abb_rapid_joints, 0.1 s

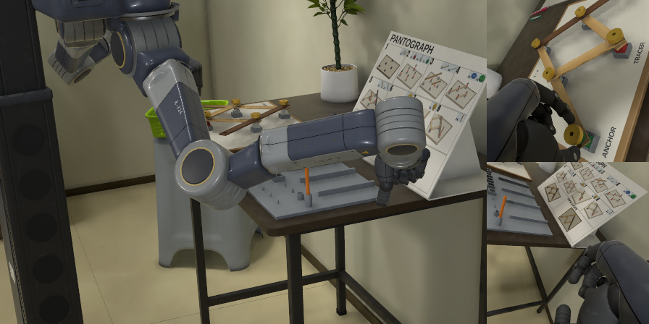R joints 87 59 -44 58 93 -109 -73, 359 -522 134, 6 30 -95, 70 67 26, 16, tips 18 25 107, 17 68 108, 6 43 74, -10 40 66, -22 39 60. L joints 80 62 -60 57 88 -89 -78, 438 522 68, 2 -1 -100, -68 73 -3, 14, tips 10 -28 124, 20 -69 125, 6 -45 69, -10 -42 62, -21 -41 56. Torso joints 503. Base. Camera -366 -1539 629, 40 86 -33, 90 -44 -6
T_ROB_R: MoveAbsJ [86.7,59.3,-43.7,58.0,93.2,-109.2,-73.4], vmax, fine, tool0;
T_ROB_R: g_MoveTo 15.7;
T_ROB_R: Set_thumb [17.6,25.0,106.7];
T_ROB_R: Set_index [17.3,68.3,108.3];
T_ROB_R: Set_middle [5.7,43.2,74.3];
T_ROB_R: Set_ring [-9.8,39.8,65.6];
T_ROB_R: Set_little [-21.7,38.6,60.0];
T_ROB_L: MoveAbsJ [80.0,62.2,-59.9,57.2,88.2,-88.8,-78.3], vmax, fine, tool0;
T_ROB_L: g_MoveTo 14.3;
T_ROB_L: Set_thumb [9.8,-27.6,123.8];
T_ROB_L: Set_index [19.6,-68.9,124.9];
T_ROB_L: Set_middle [6.3,-44.9,69.5];
T_ROB_L: Set_ring [-10.2,-42.1,62.1];
T_ROB_L: Set_little [-21.3,-40.7,56.2];
Set_torso [502.7];
Set_base [0.0,0.0,0.0];

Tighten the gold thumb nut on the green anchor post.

T_ROB_R: g_MoveTo 16.2;
T_ROB_R: Set_thumb [17.6,24.9,106.7];
T_ROB_R: Set_index [17.3,68.3,108.2];
T_ROB_R: Set_middle [5.7,43.2,74.4];
T_ROB_R: Set_ring [-9.9,39.7,64.9];
T_ROB_R: Set_little [-21.2,39.3,59.6];
T_ROB_L: g_MoveTo 10.1;
T_ROB_L: Set_thumb [16.1,-32.3,122.8];
T_ROB_L: Set_index [15.4,-63.1,123.9];
T_ROB_L: Set_middle [6.3,-45.0,69.2];
T_ROB_L: Set_ring [-10.3,-42.0,61.7];
T_ROB_L: Set_little [-21.3,-40.8,55.8];
